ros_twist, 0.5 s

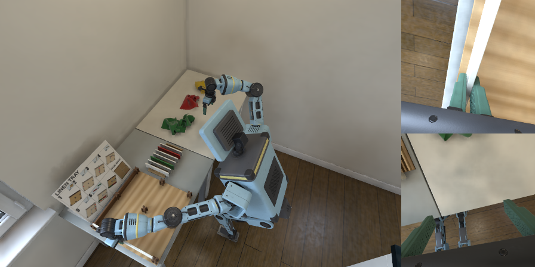R 474 -266 1120, 0 0 -100, 0 -100 0, 110. L 533 683 872, -11 0 -99, 4 -100 0, 8. Base. Camera 51 791 2191, 26 -59 -77, -89 -45 4

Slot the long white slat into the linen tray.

right_twist: {linear: {x: 0.000, y: 0.000, z: 0.000}, angular: {x: 0.00, y: 0.00, z: 0.00}}
right_gripper: {position: 0.110}
left_twist: {linear: {x: 0.002, y: 0.001, z: -0.041}, angular: {x: 0.00, y: 0.00, z: 0.00}}
left_gripper: {position: 0.000}
cmd_vel: {linear: {x: 0.000, y: 0.000}, angular: {z: 0.000}}
